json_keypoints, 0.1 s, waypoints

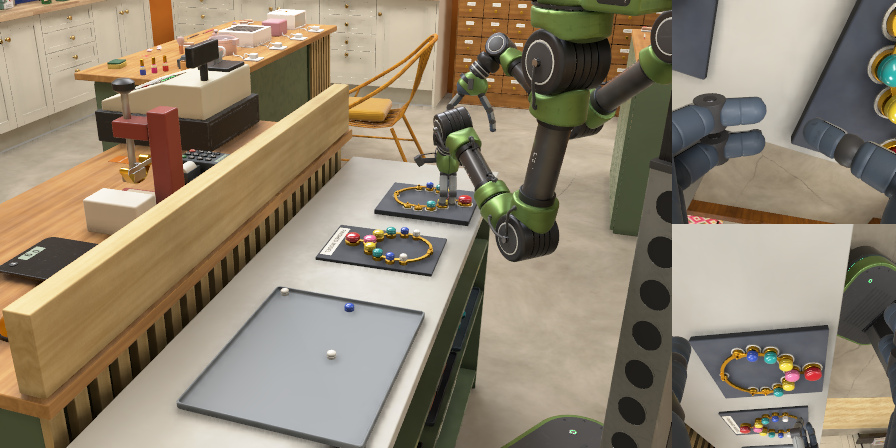R 700 -231 992, -14 22 -97, -84 -54 0, 126, tips 0 -75 146, 12 74 147, -12 74 147. L 480 84 894, -1 1 -100, 74 -67 -2, 22, tips 0 20 130, 12 -19 131, -12 -19 130. Base. Camera -712 1380 1608, 72 -57 -41, -62 -79 0
{"right": {"points": [716.7, -256.9, 1107.7, 760.9, -191.2, 991.7, 638.2, -270.5, 992.0], "thumb": [0.0, -74.9, 145.6], "index": [11.5, 73.6, 146.7], "middle": [-11.5, 73.6, 146.7]}, "left": {"points": [481.5, 83.4, 1013.5, 495.5, 70.3, 893.2, 464.2, 98.5, 893.9], "thumb": [0.0, 20.4, 129.7], "index": [11.5, -19.0, 130.7], "middle": [-11.5, -18.6, 130.4]}, "base": [0.0, 0.0, 0.000]}

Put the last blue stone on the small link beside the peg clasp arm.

{"right": {"points": [717.0, -256.9, 1107.5, 761.2, -191.1, 991.5, 638.5, -270.4, 991.8]}, "left": {"points": [467.3, 120.5, 1013.7, 481.0, 108.1, 893.2, 449.5, 136.9, 894.2], "thumb": [0.0, 20.3, 129.7], "index": [11.5, -19.0, 130.8], "middle": [-11.5, -18.5, 130.4]}, "base": [0.1, -0.1, 0.000]}
